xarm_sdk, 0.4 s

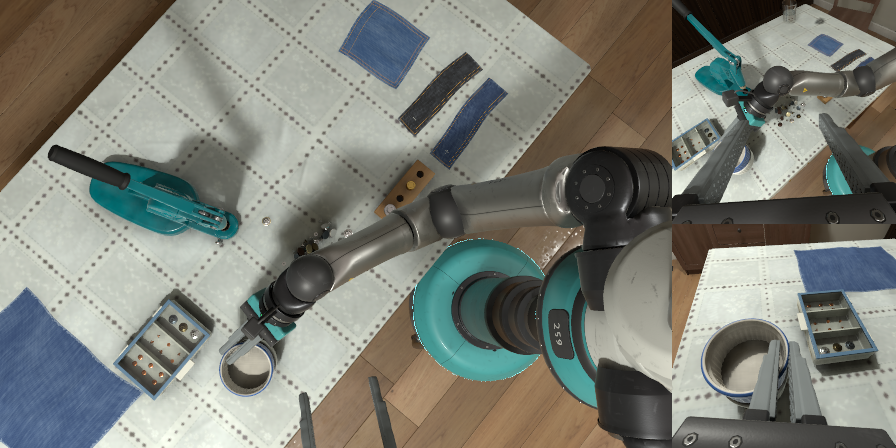R 567 4 836, 66 49 -57, 56 -83 -6, 9. L 387 49 1067, 9 -77 -63, -99 -14 3, 80. Camera 384 -89 1805, -1 -11 -99, -100 9 0
right.set_servo_cartesian([567.2, 4.3, 835.6, -173.6, -54.7, 28.6])
right.set_gripper_position(96)
left.set_servo_cartesian([387.2, 48.6, 1067.3, 177.3, -50.8, -79.7])
left.set_gripper_position(850)

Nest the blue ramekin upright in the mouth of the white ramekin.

right.set_servo_cartesian([567.2, 3.3, 829.6, -173.3, -54.8, 28.4])
right.set_gripper_position(0)
left.set_servo_cartesian([387.1, 48.4, 1067.3, 177.3, -50.8, -79.7])
